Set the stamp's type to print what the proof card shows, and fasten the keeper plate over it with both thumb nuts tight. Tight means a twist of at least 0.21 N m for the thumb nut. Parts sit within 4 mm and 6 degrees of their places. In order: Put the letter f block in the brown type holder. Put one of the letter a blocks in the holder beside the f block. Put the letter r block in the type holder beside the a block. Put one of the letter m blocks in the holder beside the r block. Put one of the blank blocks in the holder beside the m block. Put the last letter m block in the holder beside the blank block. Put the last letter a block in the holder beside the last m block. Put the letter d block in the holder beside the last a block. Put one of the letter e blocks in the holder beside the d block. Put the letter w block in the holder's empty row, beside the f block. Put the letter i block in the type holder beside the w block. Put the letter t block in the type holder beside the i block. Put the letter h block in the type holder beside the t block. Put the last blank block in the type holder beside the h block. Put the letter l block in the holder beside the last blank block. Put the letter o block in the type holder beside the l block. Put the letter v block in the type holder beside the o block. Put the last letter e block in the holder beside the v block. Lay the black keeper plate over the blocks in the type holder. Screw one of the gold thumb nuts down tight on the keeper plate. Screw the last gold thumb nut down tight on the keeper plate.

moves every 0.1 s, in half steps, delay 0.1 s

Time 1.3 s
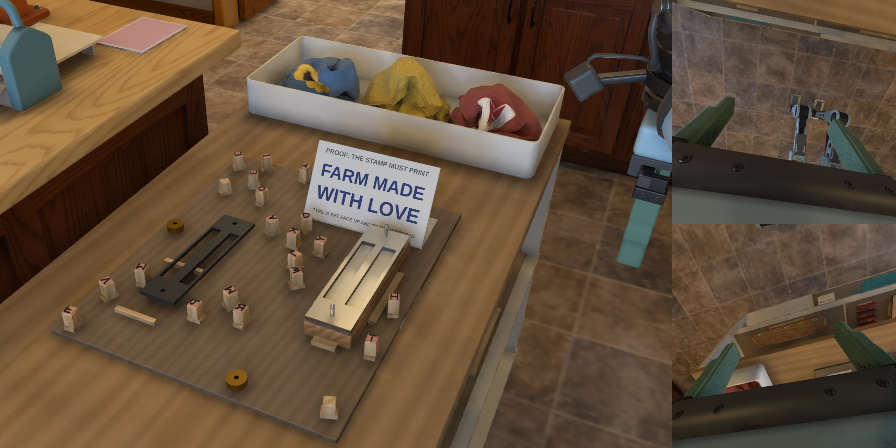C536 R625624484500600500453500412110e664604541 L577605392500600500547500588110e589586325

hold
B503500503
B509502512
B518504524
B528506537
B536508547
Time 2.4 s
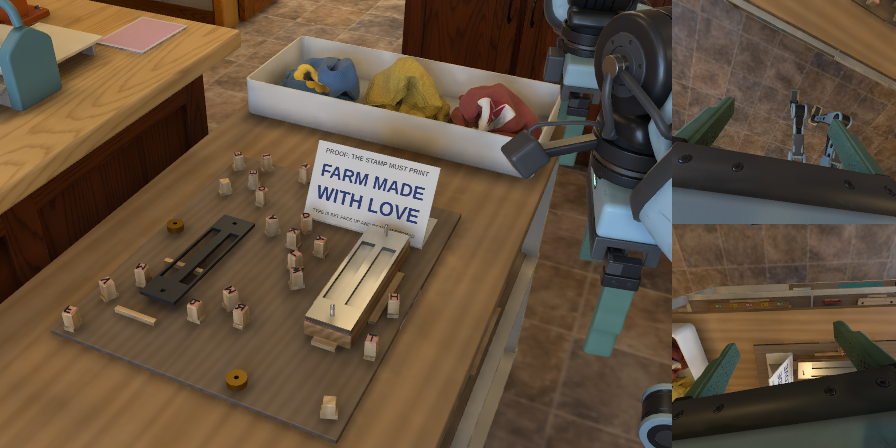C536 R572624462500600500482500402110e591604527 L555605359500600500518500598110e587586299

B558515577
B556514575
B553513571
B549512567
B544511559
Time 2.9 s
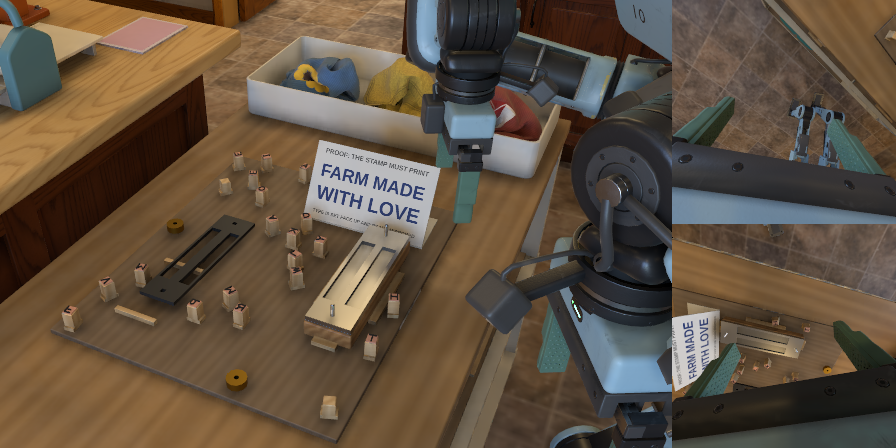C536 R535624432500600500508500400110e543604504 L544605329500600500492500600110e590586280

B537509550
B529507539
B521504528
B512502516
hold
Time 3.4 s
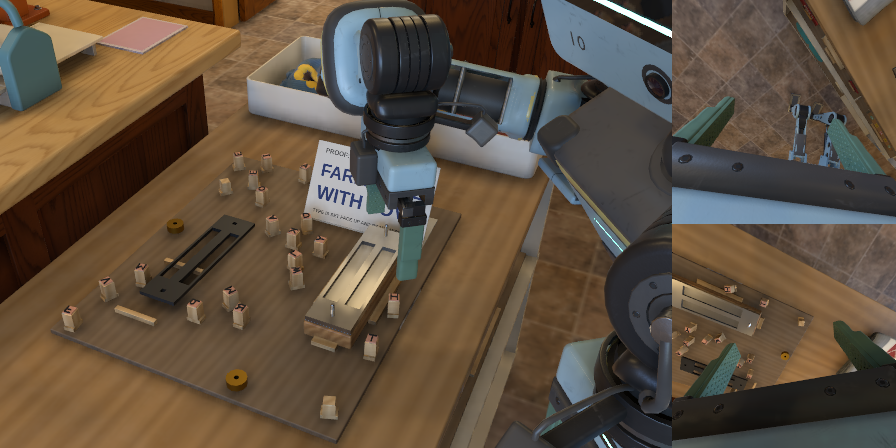C536 R517624408500600500523500403110e509604477 L542606308500600500477500597110e596586266

hold
hold
hold
hold
R489500503501502502500
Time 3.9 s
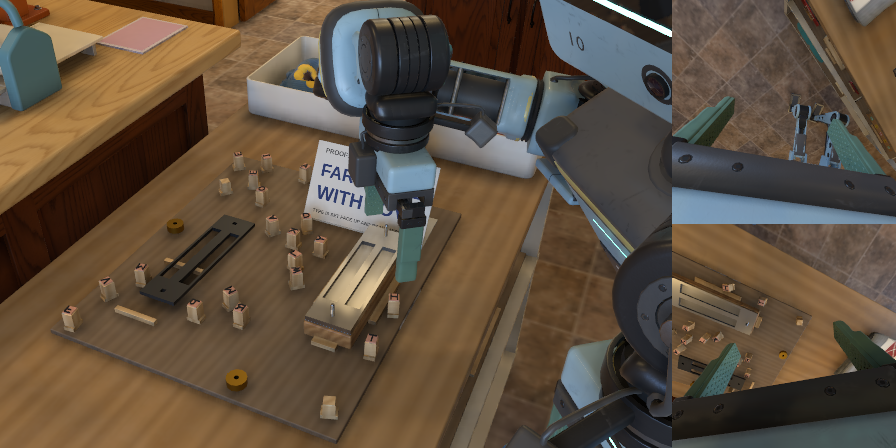C536 R518624409500600500523500403110e509604477 L543605308500600500477500597110e597586266

R471500508501504504500e504484514
R435502516502510509500e514460536
R399502524504516514460e524434545
R376500530505520518460e527430535
R362498534504520522460e522450525
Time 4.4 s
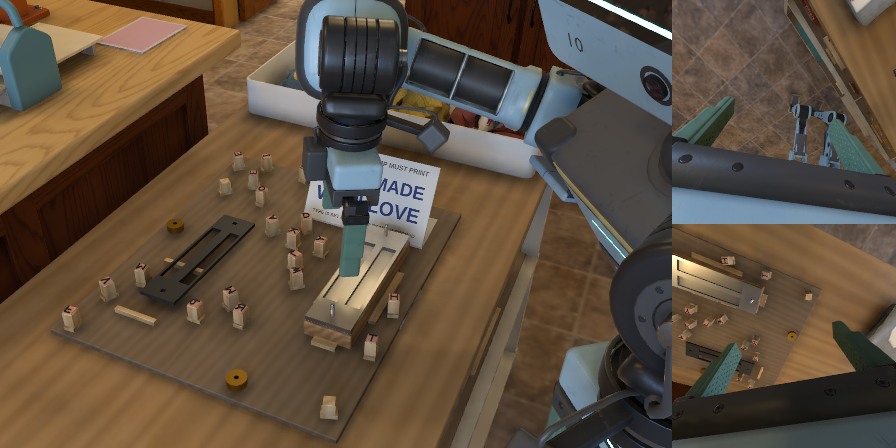C536 R501624413492600503514504401100e512596483 L543605308500600500477500597110e596587266

R364514535502520521460e507486511
R365532533502520521460e498510501
R363560532501520523461
R365582533501520523500
R366592531501520523500
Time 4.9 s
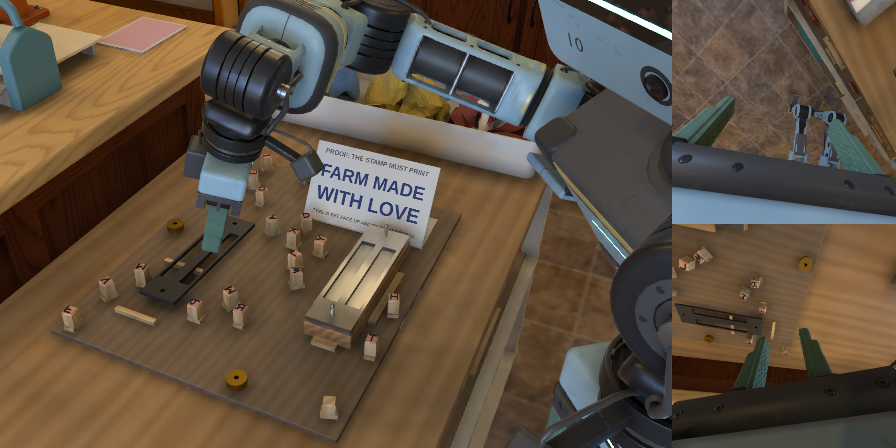C536 R460636423473596509492507401025e512595485 L543605308500600500477500597110e596587266

R366592529501520525500
R367592531499520525500
R367594533497518524500
R376592530498516522500
R393588522498514520500
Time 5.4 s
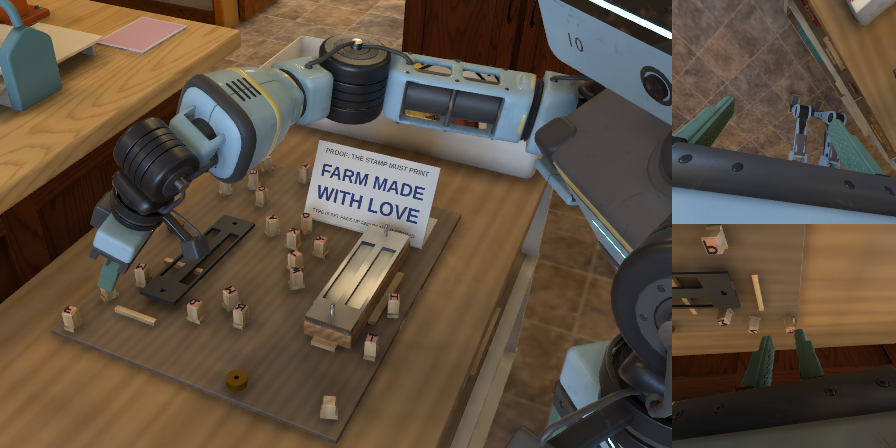C536 R425661432456589515473503404025e507610474 L543605308500600500477500597110e596587266

R423566513499510516500
R454542507498506512500
R479518502
hold
hold
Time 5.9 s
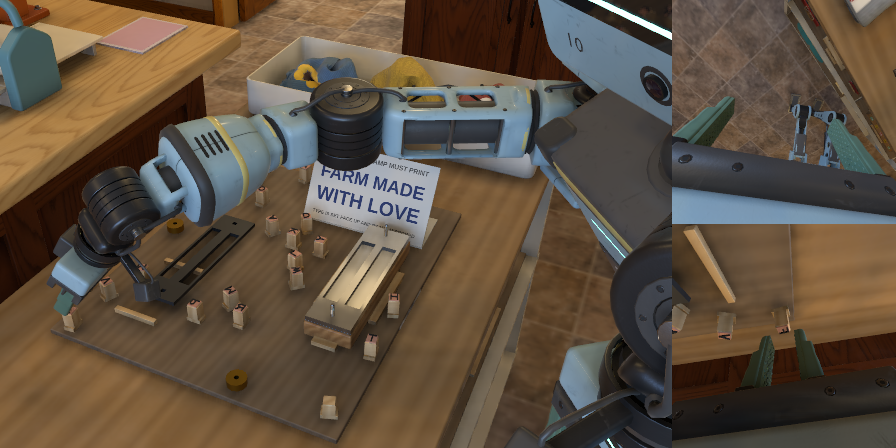C536 R413671435450585517468500405025e507617465 L543605308500600500477500597110e596587266

R501502498
hold
hold
R500514500500498500500
R498526501500496500500
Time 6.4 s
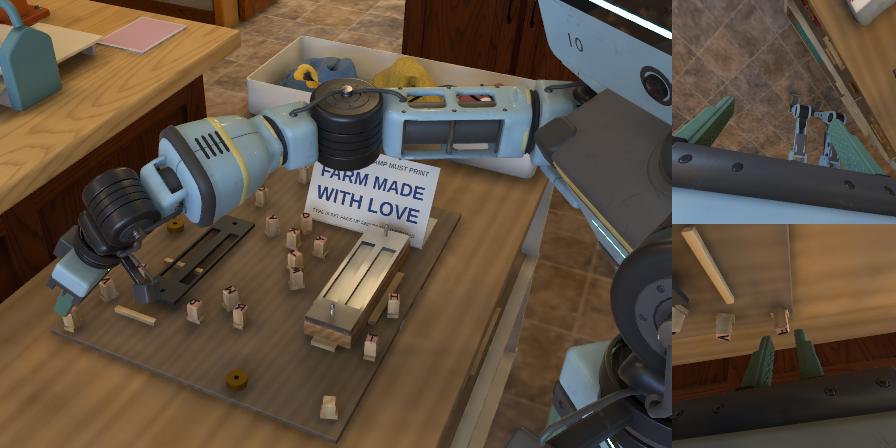C536 R413671435450585517468500405025e507617465 L543605308500600500477500597110e596587266

R498530501
R498526499
R499518498
R500512500500500500485
hold
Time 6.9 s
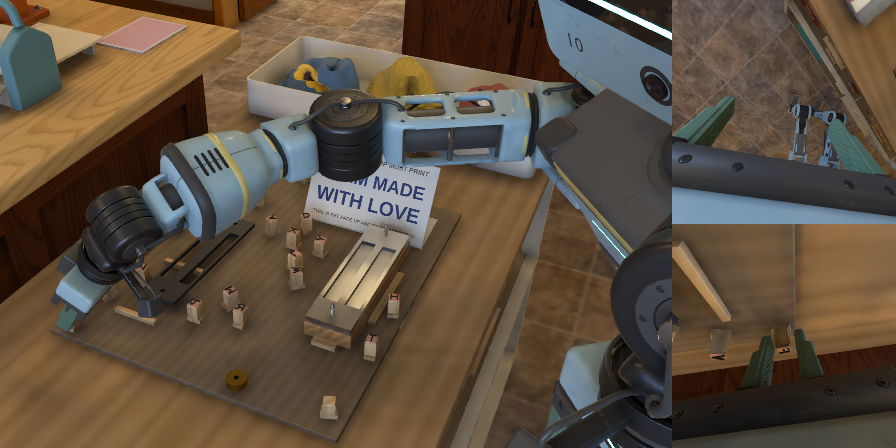C536 R413678435450585516469500405022e507621464 L543605308500600500477500597110e596587266

hold
hold
R502496501
R513484504498506499494
R530468511497514497500
R556446521492526493500
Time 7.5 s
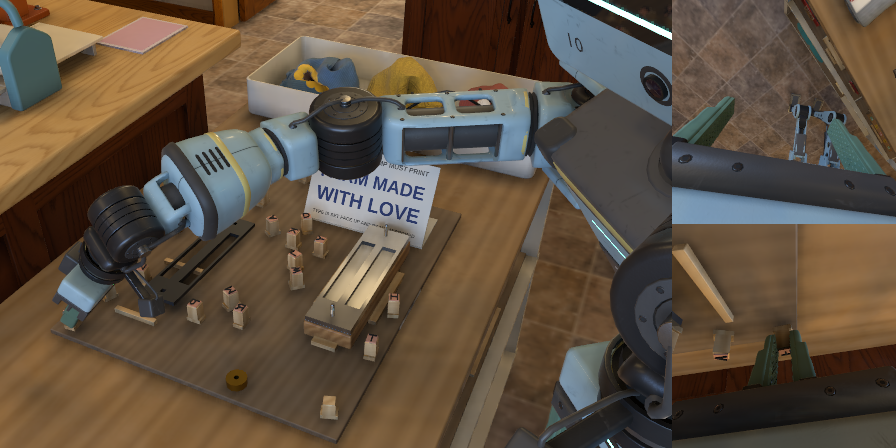C536 R414677435450585517468500405015e507620466 L543605308500600500477500597110e596587266

R581430530488538490500
R604432537489550488500
R624452539489558486500
R637474543491566487500
R640490550495568490500
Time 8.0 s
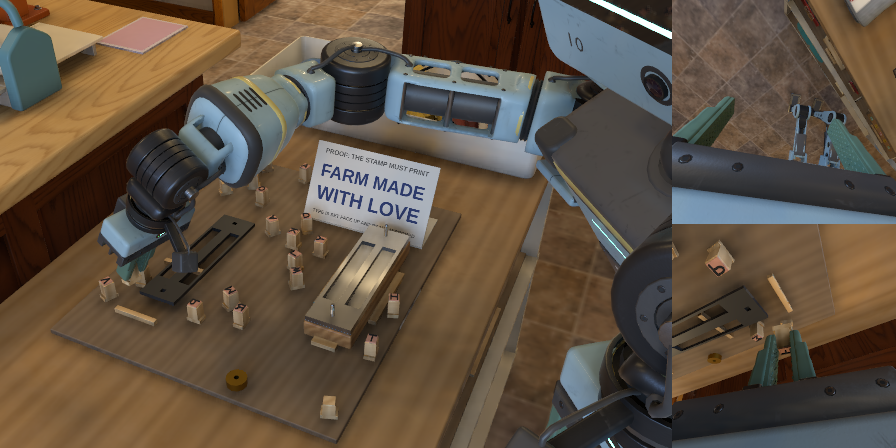C536 R441661444467591526430495429015e511609490 L543605308500600500477500597110e596587266

R638500554498570491500
R635504553500570492500e525490556
R634504548504568495500e526462547
R637500545509568497500e530444538
R639500546513570498500e531446536
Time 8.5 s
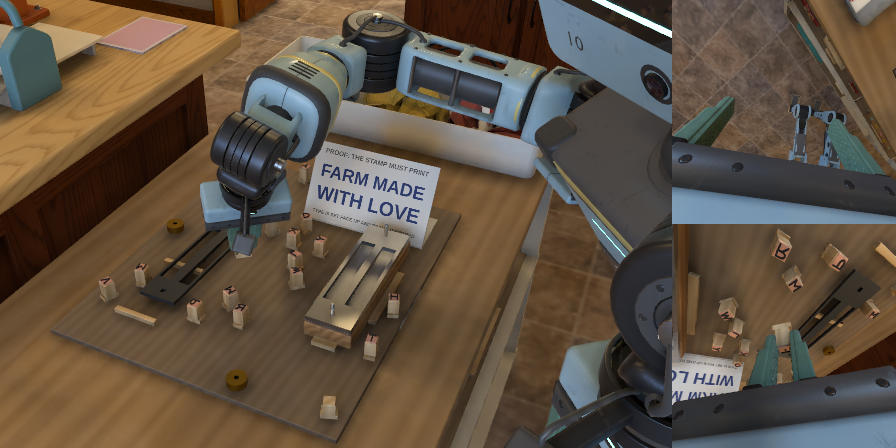C536 R478661458492592539401498484015e519603505 L543605308500600500477500597110e596586266

R638498548515568500500e532452533
R628510547516562501500e529478536
R608528538516552501500e518510530
R577540527513538500500e509518519
R538536513506520500500
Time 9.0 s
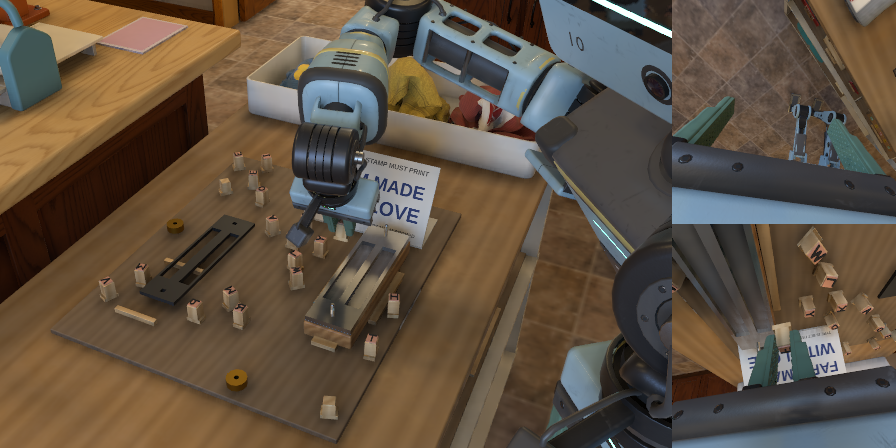C536 R511665469515586550407495537015e525599513 L543605308500600500477500597110e596587266

R514526502
hold
hold
hold
R505500504
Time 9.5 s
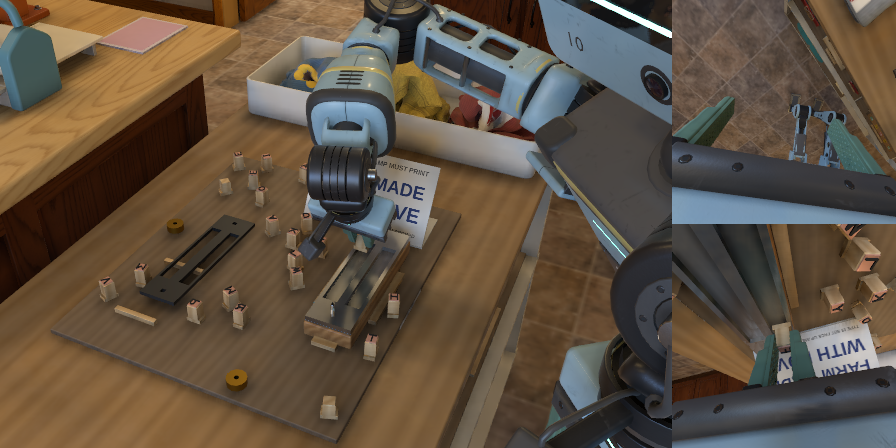C536 R514669470518585550410494542015e525600513 L543605308500600500477500597110e596586266

R508498507500498500500
R508502507
R505504504
R506504500
R506504500
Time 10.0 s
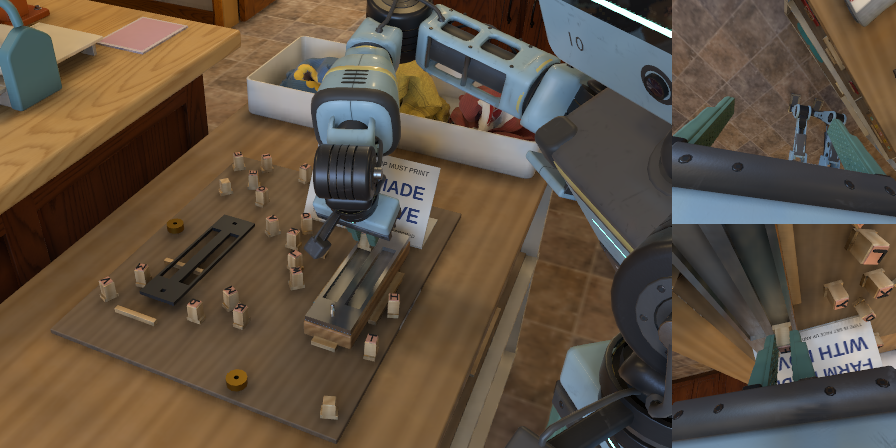C536 R516669471517585550409494541015e526601515 L543605308500600500477500597110e596586266

R506506502499500496500
R505510506497500491500
R501510504495500490500
R499506502496500493500
R500506500
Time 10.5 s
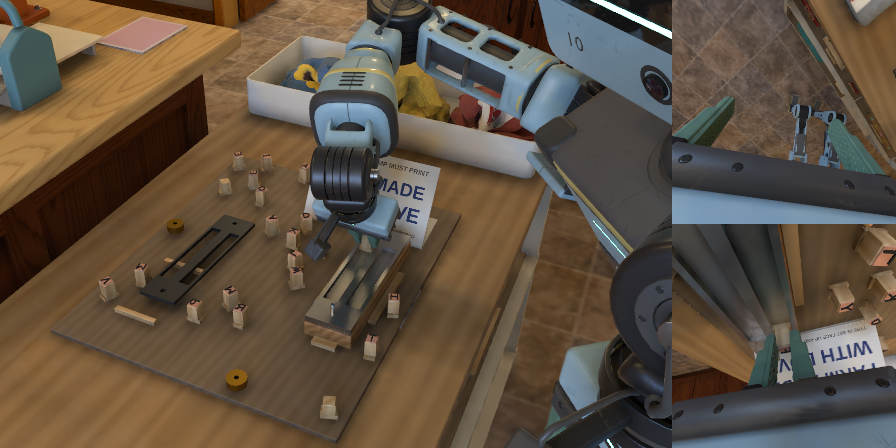C536 R516671471521585549409498541015e526602516 L543605308500600500477500597110e596586266

hold
hold
R500500500
hold
R500500500500500500500
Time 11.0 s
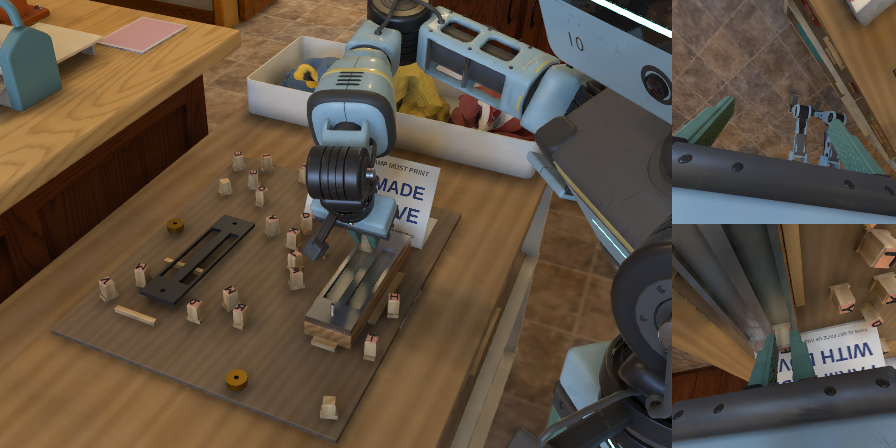C536 R516671471522585548409500541015e526602515 L543605308500600500477500597110e596586266

hold
R500500500500500500514
R500500500500500500510
hold
hold
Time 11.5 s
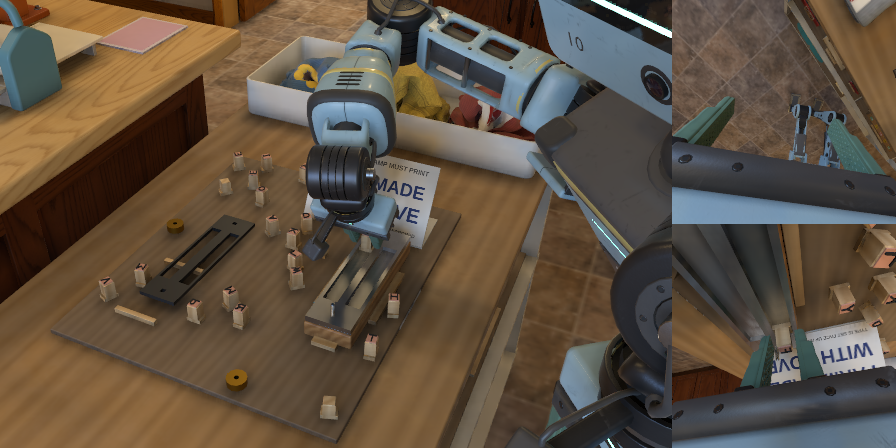C536 R516671471522585548409500541025e526602516 L543605308500600500477500597110e596586266

R500496500
R500484500
R502466501
R499444502498498499500
R486442506492490498500
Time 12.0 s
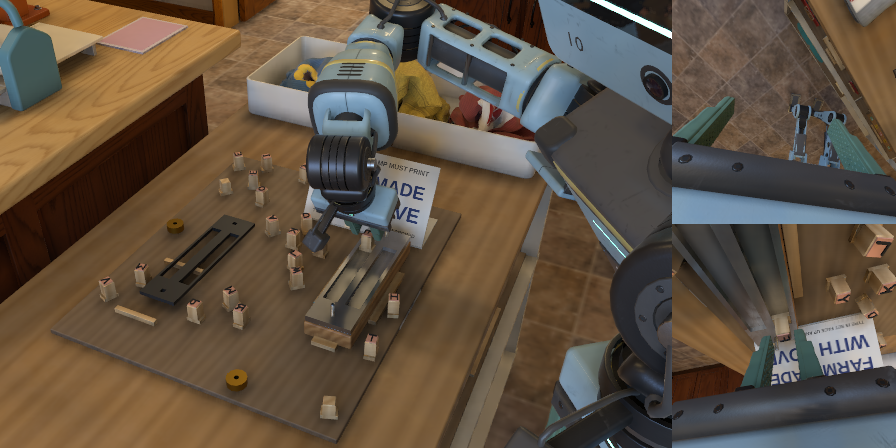C536 R516665472522585548409500541025e527601516 L543605308500600500477500597110e596586266

R456468520477472493500
R430494533463454491500
R413506541458442494500e545518547
R408510543456436495500
R404526540456434499500
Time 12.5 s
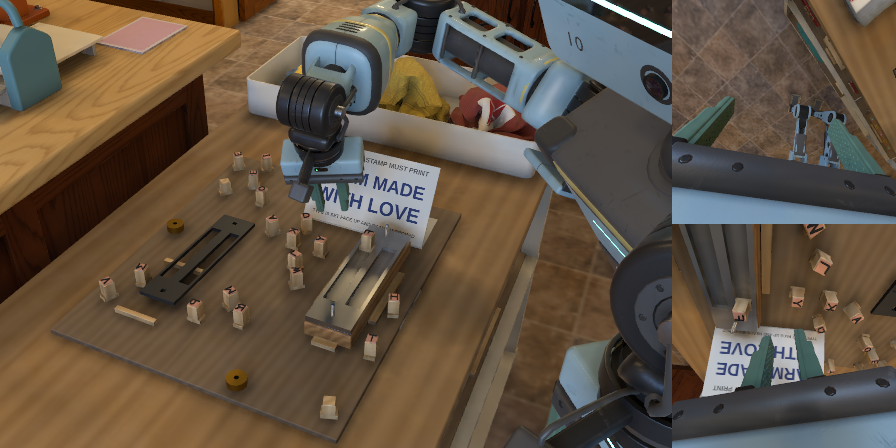C536 R498660480511596525401513497025e538603528 L543605308500600500477500597110e596586266

R403550540459434504500
R414558537466440509500
R440546528476458510500
R466530515486476506500
R486516506
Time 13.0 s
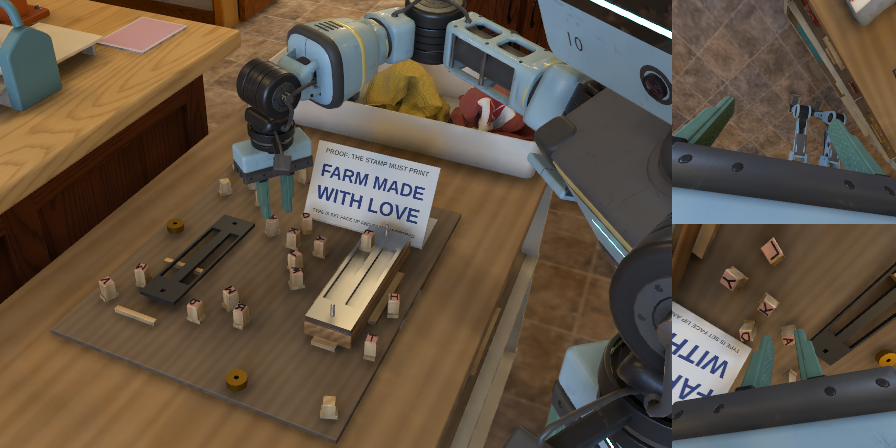C536 R480671488501600501412502453025e542609531 L543605308500600500477500597110e596586266

R496504501499498502500
R500500500
hold
R502504501
R502514501
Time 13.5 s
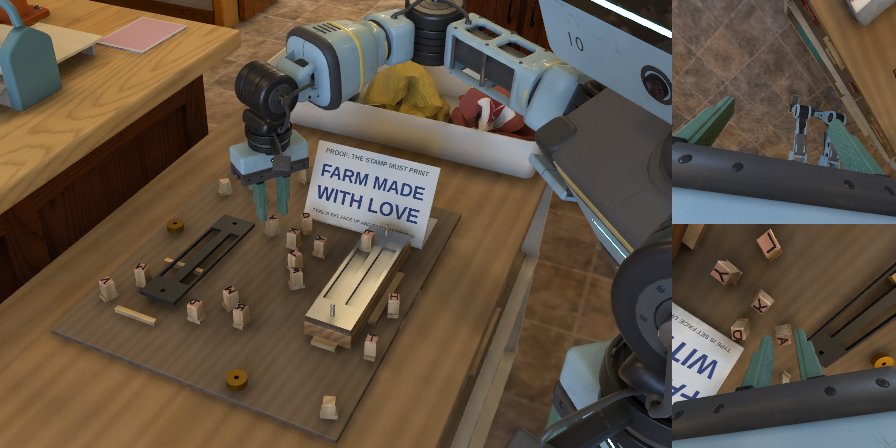C536 R479672489500600500413500451025e542610532 L543605308500600500477500597110e596586266

R502524501
R502528501
R500524500
R499516502
R499508502500500500485
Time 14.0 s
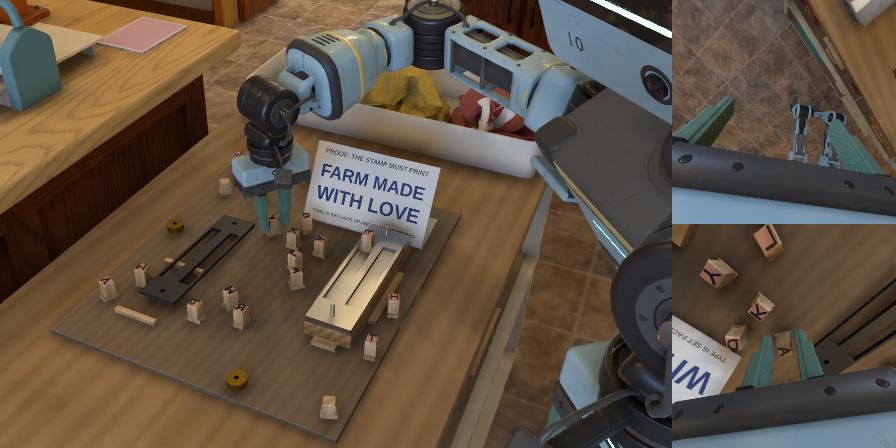C536 R479678489500600500413500451025e542611531 L543605308500600500477500597110e596586266

hold
hold
hold
R501496498
R502484499499500502494e501490502
R510462495499506502500
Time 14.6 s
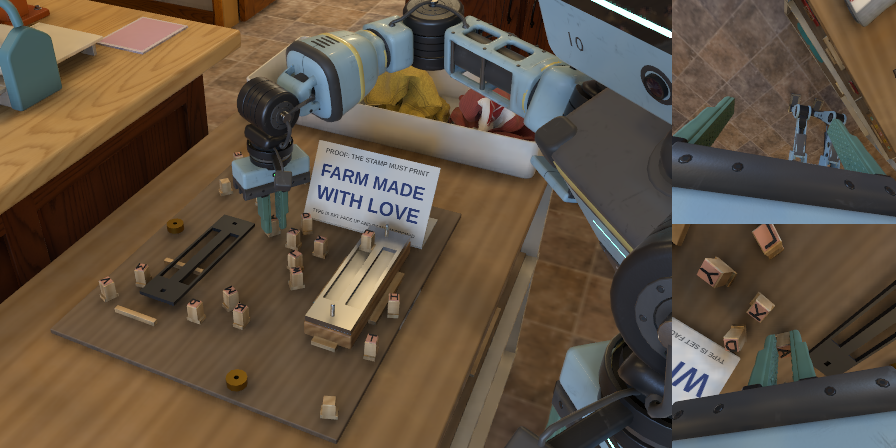C536 R479679489500600500413500451015e542611531 L543605308500600500477500597110e596586266

R530434482500522500500
R552422465499540502500
R571434450501558502500
R585454440501568502500
R588478436499572504500
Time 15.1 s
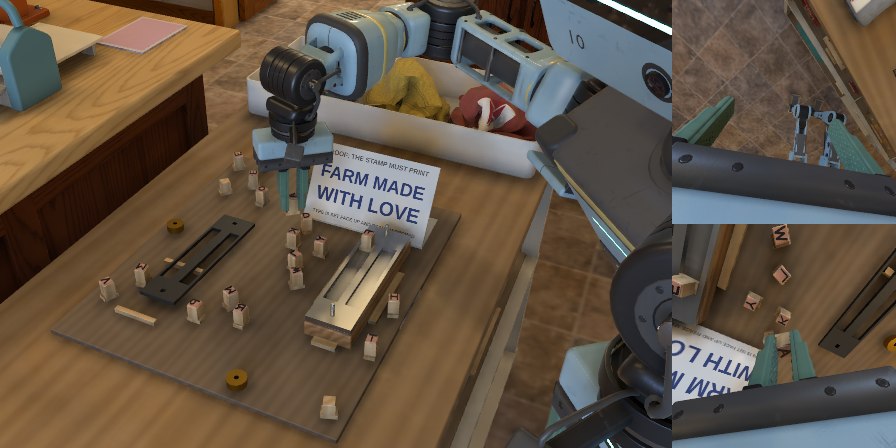C536 R489663482498600501403498477015e547608534 L543605308500600500477500597110e597586266

R586494436499570504500e502490499
R577500446499562504500
R563498456499552504500
R540500472498532501500
R519506487498514499500
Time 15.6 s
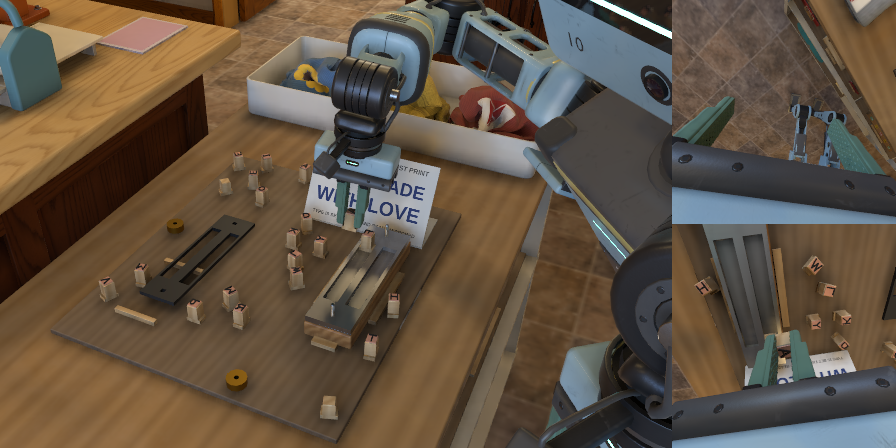C536 R512660466494600503408493539015e547606534 L543605308500600500477500597110e596586266

R506524495
R502542501
R501542502
R500532500
R500518500
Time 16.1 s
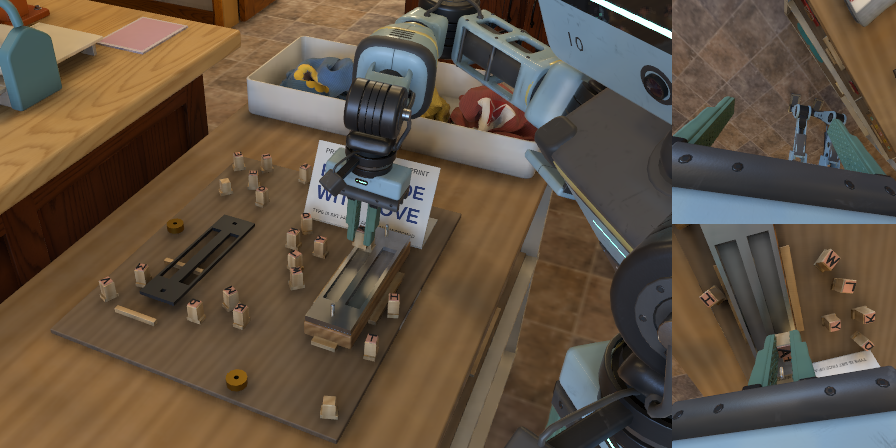C536 R513667465494600503409494542015e547609534 L543605308500600500477500597110e596586266

hold
hold
R501502502
R503506503
R506506502
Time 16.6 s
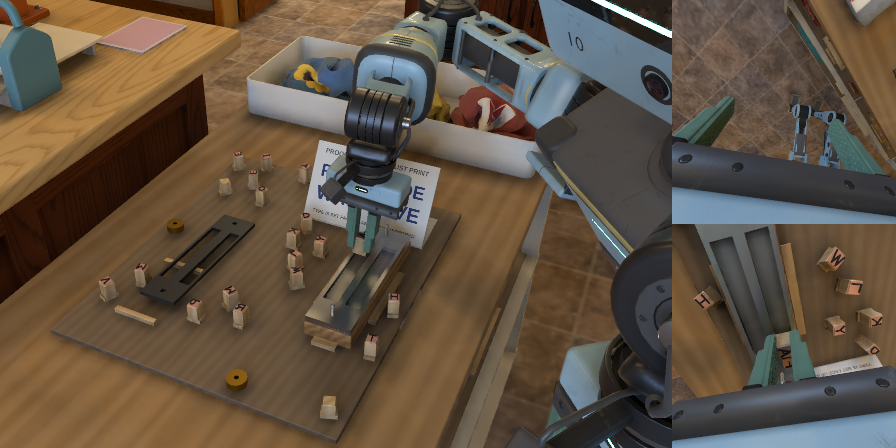C536 R513669465494600502409494542015e547609535 L543605308500600500477500597110e596586266

R506504500501502498500
R504506501499502496500
R501510504497500491500
R500512506497500491500
R503512505498500493500
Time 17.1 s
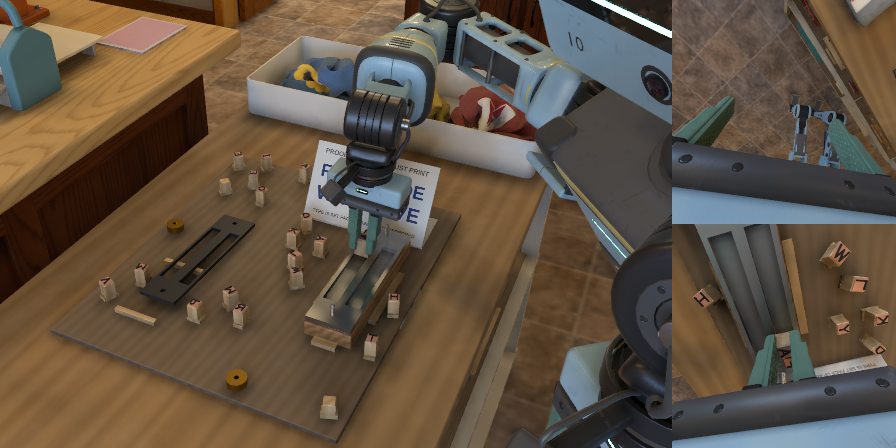C536 R514671466498600501410498543015e548610535 L543605308500600500477500597110e596586266

R501504502
hold
hold
hold
R500500500500500500514
R500500500500500500510
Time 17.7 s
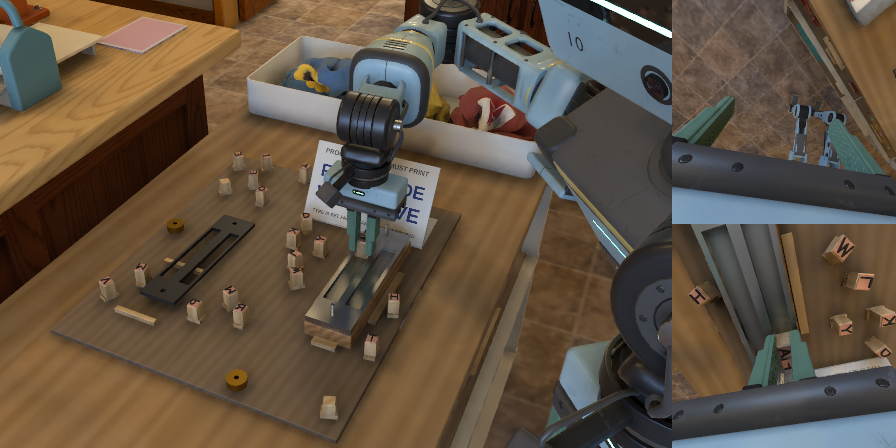C536 R514672467500600500409500542015e548611535 L543605308500600500477500597110e596586266

hold
hold
R500492500
R498476499
R499456498
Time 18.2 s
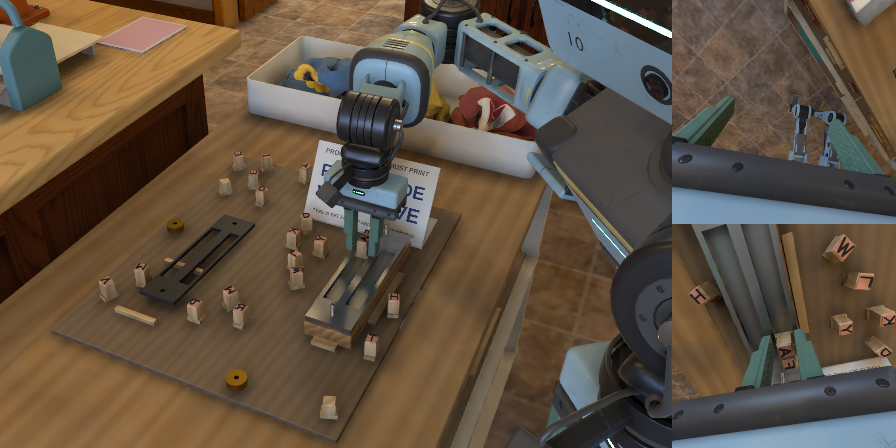C536 R514670467500600500409500542025e548610535 L543605308500600500477500597110e596586266

R497440497500502500500
R481444488500518500500e485470487
R455470470500546500500
R428490454500574500500
R408498439501594498500
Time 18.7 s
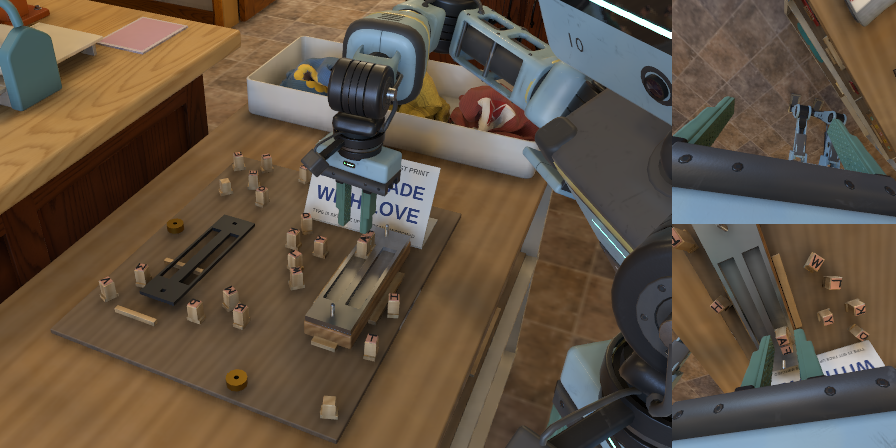C536 R507659462500600500422499563025e540603529 L543605308500600500477500597110e596587266

R398502430500606500500e418470417
R396508429499610502500e426476413
R397526432499608502500e434488413
R402554435499604502500e437508410
R420562447499586502500e450516422
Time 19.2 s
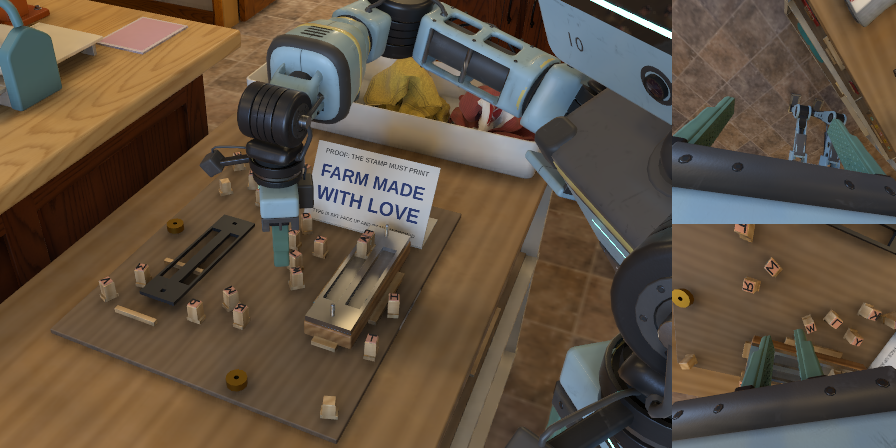C536 R480663444501600500510500600025e520599505 L543605308500600500477500597110e596586266

R448552466499554502500
R474532484499526502500
R490514497499510502500
hold
hold
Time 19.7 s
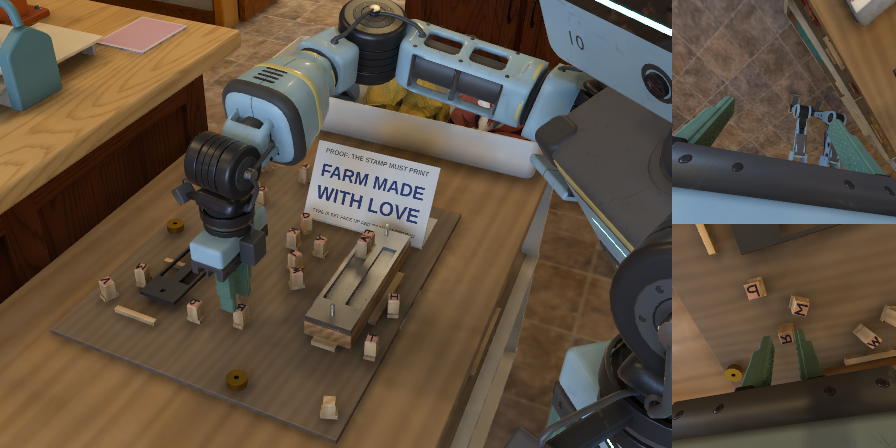C536 R469672437500600500545500589025e515602498 L543605308500600500477500597110e597586266

hold
R502512501500496500500
R504522501
R504528501
R502526501500498500500
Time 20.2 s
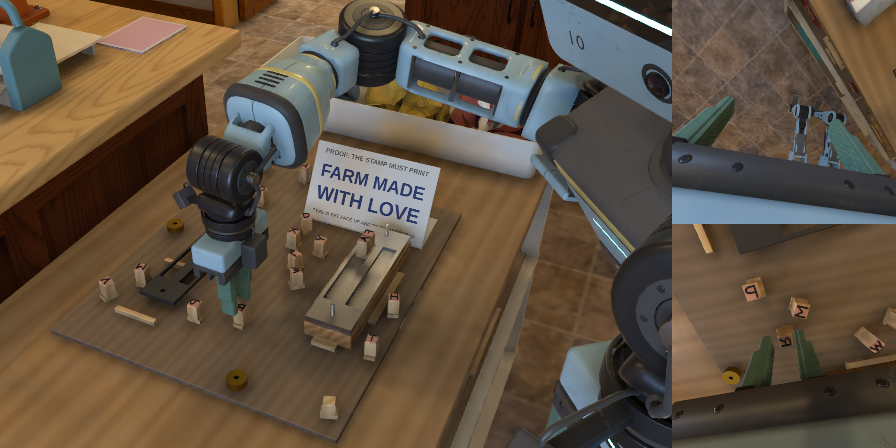C536 R470674438500600500543500590025e515603498 L543605308500600500477500597110e597586266

R501518498
R501510498500500500485
hold
hold
hold
